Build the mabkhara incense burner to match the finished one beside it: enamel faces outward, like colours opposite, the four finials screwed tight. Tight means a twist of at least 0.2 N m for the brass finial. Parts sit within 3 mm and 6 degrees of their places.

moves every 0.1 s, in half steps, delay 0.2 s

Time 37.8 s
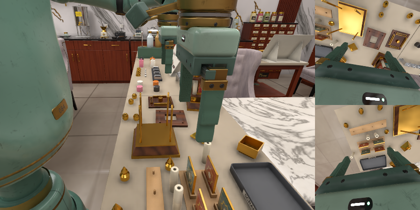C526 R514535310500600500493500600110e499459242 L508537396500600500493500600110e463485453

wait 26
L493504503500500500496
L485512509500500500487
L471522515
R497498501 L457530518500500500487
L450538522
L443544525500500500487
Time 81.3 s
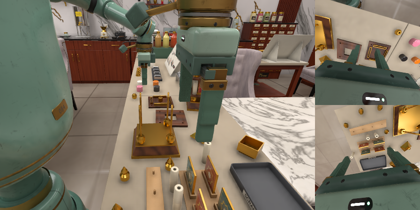C526 R514535310500600500493500600110e499459242 L486564434500600500494500600045e427483467

L464538570
L465538568
L463540567
L463542564
L470550552
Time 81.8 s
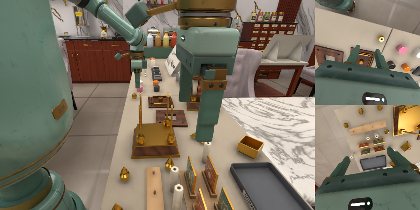C526 R514535310500600500493500600110e499459242 L476576454500600500494500600045e419478467

L480556537
L491558518
L497554505
L500536500
L502518501
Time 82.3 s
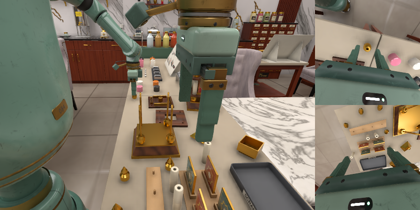C526 R514535310500600500493500600110e499459242 L471591462500600500494500600045e422484467

L502508501
hold
hold
L498498499500500500474
hold
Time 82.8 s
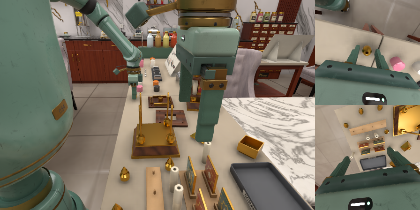C526 R514535310500600500493500600110e499459242 L471594463500600500494500600045e423485467

hold
hold
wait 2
L503490499
L503478499
L501462498
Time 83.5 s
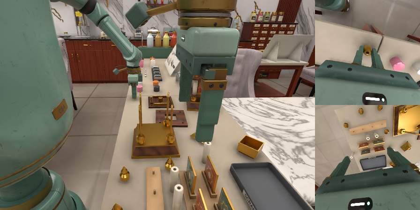C526 R514535310500600500493500600110e499459243 L471593463500600500494500600024e423485467

L502446494
L503440481
L509440465
L514446449
L516454439
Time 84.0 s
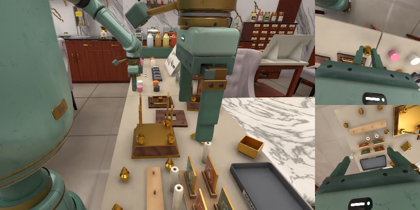C526 R514535310500600500493500600110e499459243 L473579458500600500494500600024e418478467

L516456432
L517456427
L517456430
L516458432
L514460431
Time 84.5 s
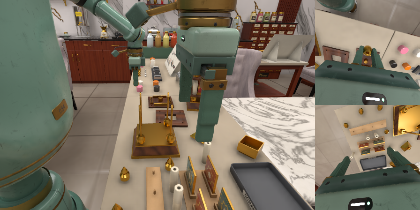C526 R514535310500600500493500600110e499459243 L477566440500600501494499600024e419478467

L516462432
L514460431
L512456431
L513458432
L514462431e555518488
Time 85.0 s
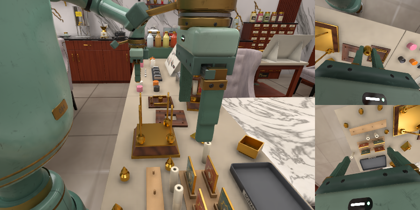C526 R514535310500600500493500600110e499459243 L481555421500600500494500600024e428483466

L517468427
L515474426
L512482427
L509490424
L509494420
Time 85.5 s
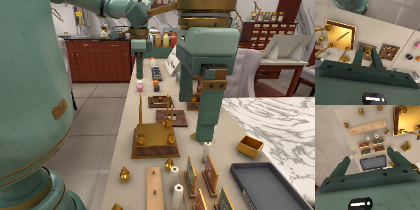C526 R514535310500600500493500600110e499458243 L486547401500600500494500600024e446489461

L511496421
L508502433
L503508452498500499500
L500510474
L497512493
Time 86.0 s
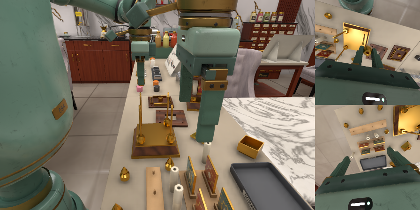C526 R514535310500600500493500600110e499458243 L488547382500600500494500600024e464494450

L497508501
hold
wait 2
L498498499
L498500496
L494500494
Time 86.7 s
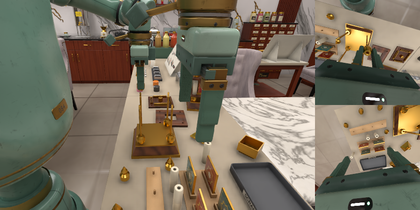C526 R514535310500600500493500600110e499458243 L488549381500600500494500600024e464496449

L494502494
L498504496
L500506500
L499508502
L498510503
